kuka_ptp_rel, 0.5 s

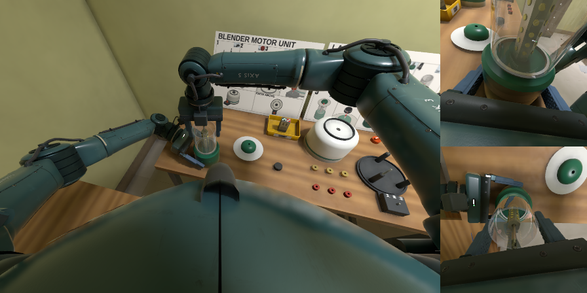R joints 87 6 -95 85 -93 85 -101, 434 48 153, 0 0 -100, 0 -100 0, 73. L joints 51 27 -78 57 135 -75 71, 434 47 27, -38 -84 -38, -91 41 0, 91. Torso joints 415. Base. Head 0 55. Camera 101 0 552, 57 0 -82, 0 -100 0

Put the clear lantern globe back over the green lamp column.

R: PTP_REL {A1 -0.75, A2 -0.15, A3 -0.55, A4 -0.41, A5 -0.64, A6 -0.69, A7 -0.16}
R: GRIP(69.3)
L: PTP_REL {A1 0.00, A2 -0.06, A3 0.01, A4 -0.15, A5 0.02, A6 -0.08, A7 -0.06}
L: GRIP(81.6)
